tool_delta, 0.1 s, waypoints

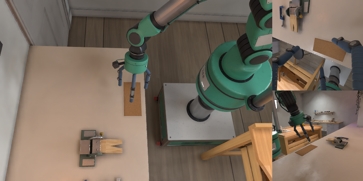R 81 1037 461, -2 90 -44, -82 24 53, 128. Camera 1156, 9 91 41, 100 -10 0

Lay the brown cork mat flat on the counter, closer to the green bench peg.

R477493561505503492500
